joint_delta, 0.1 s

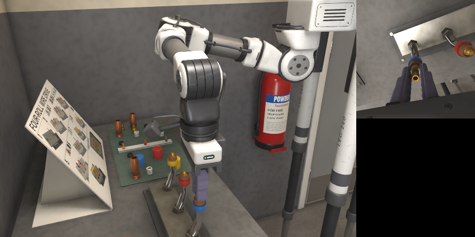R joints -3 105 -93 104 -76 84 91, 524 405 150, 0 0 -100, 25 -97 0, 16. Torso joints 659. Base. Camera 534 868 494, 5 -92 -38, -100 -5 -3

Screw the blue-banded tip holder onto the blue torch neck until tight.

R499519484498516481773494 B500500500
